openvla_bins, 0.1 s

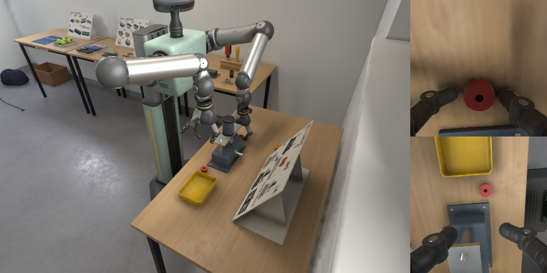R 2 6 1023, 3 79 61, -86 -29 42, 42, tips 0 -31 144, 23 102 129, 0 29 146, -23 102 129. L 193 -3 1331, 3 79 61, 76 38 -53, 42, tips 0 30 145, 23 -92 137, 0 -29 146, -23 -92 137. Base. Camera 1625, -3 -80 -60

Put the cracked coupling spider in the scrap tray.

128 128 128 128 128 128 85 128 128 128 128 128 128 128 128 128 128 128 128 128 124 125 128 128 128 86 128 128 128 128 127 127 128 128 128 128 127 127 128 128 128
